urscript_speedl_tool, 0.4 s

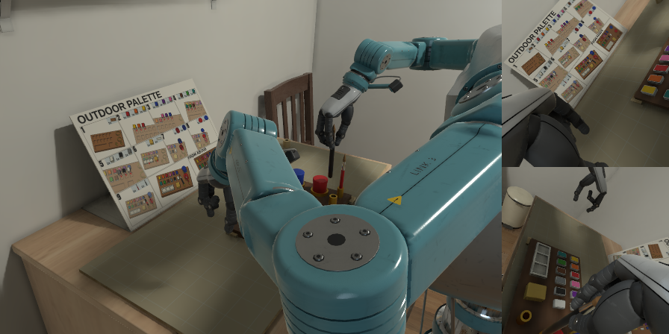R 204 369 865, 0 100 0, -90 0 -44, 5, tips 15 36 124, 24 56 126, 6 55 125. L -57 397 576, 0 100 0, 60 0 -80, 28, tips 15 -17 124, 15 -77 125, 6 -44 74. Base. Camera 554, 0 45 89, 100 0 0

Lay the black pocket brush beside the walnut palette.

speedl(in_tool([0.077, 0.021, 0.014, -0.01, 0.02, -0.03]), a=5) # right
rq_move(255) # right
set_thumb([0.000, 0.000, 0.000]) # right
set_index([0.000, 0.000, 0.000]) # right
set_middle([0.000, 0.000, 0.000]) # right
speedl(in_tool([0.000, 0.000, 0.000, 0.00, 0.00, 0.00]), a=5) # left
rq_move(181) # left
set_thumb([0.000, 0.000, 0.000]) # left
set_index([0.000, 0.000, 0.000]) # left
set_middle([0.000, 0.000, 0.000]) # left
set_base([0.000, 0.000, 0.000])
